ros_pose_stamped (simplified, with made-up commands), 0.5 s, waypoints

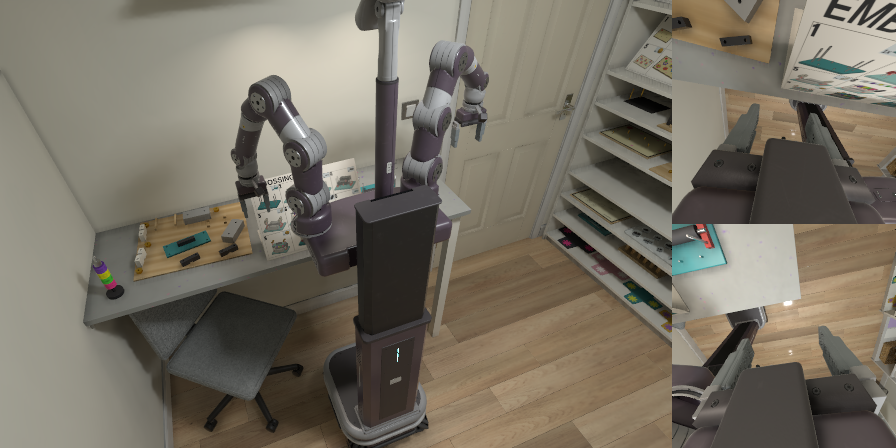R 230 -470 330, 0 0 -100, 0 -100 0, 94. L 266 331 226, 0 0 -100, 0 -100 0, 68. Base. Camera -890 403 1094, 73 -23 -65, -34 -94 -5
right_pose: {position: {x: 0.2302, y: -0.4697, z: 0.3297}, orientation: {x: 1.000, y: 0.000, z: -0.001, w: 0.001}}
right_gripper: {position: 0.0940}
left_pose: {position: {x: 0.2664, y: 0.3308, z: 0.2260}, orientation: {x: 1.000, y: 0.001, z: 0.000, w: 0.002}}
left_gripper: {position: 0.0676}
base: {forward: 0.0000, left: 0.0000, turn_left: 0.000}

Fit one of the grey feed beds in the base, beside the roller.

right_pose: {position: {x: 0.2304, y: -0.4693, z: 0.3298}, orientation: {x: 1.000, y: 0.000, z: -0.001, w: 0.000}}
left_pose: {position: {x: 0.2667, y: 0.3311, z: 0.2258}, orientation: {x: 1.000, y: 0.001, z: 0.000, w: 0.001}}
base: {forward: 0.0121, left: 0.1265, turn_left: 0.002}
